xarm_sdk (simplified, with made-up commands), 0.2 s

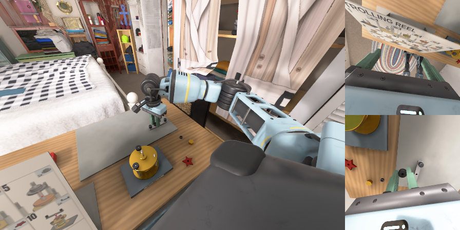R 550 -275 105, 2 0 -100, 97 26 2, 22. L 436 283 338, 0 0 -100, 0 -100 0, 110. Base. Head -42 39. Camera 177 -57 503, 58 -52 -63, -66 -75 0
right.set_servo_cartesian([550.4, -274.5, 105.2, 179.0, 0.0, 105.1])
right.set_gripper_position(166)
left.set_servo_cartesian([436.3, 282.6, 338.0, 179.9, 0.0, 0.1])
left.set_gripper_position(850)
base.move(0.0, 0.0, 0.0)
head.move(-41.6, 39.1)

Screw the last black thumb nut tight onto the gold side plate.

right.set_servo_cartesian([531.7, -260.7, 146.1, 179.5, 0.2, 128.9])
right.set_gripper_position(90)
left.set_servo_cartesian([436.3, 282.6, 337.9, 179.9, 0.0, 0.1])
